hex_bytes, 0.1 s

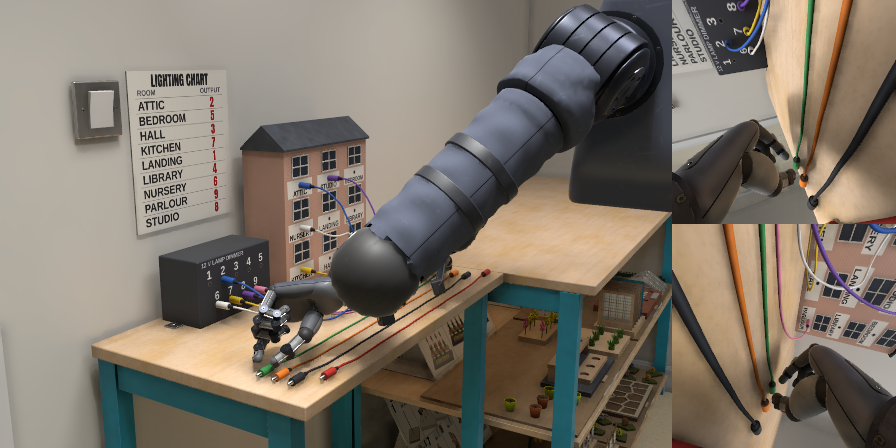R 208 397 1437, 47 53 71, -84 0 55, 6, tips 15 31 124, 16 62 126, 6 44 74, -10 40 66, -21 39 59. L -100 395 958, -45 53 -72, 85 0 -53, 6, tips 15 -32 124, 16 -62 126, 7 -43 75, -10 -40 66, -21 -39 59. Base. Camera 1199, 0 21 98, 100 1 0

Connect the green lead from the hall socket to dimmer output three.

80C805811800800800ED880080080080080080080080080080080080080080080081C7FE814800800800F0C800800800800800800800800800800800800800800800800800800
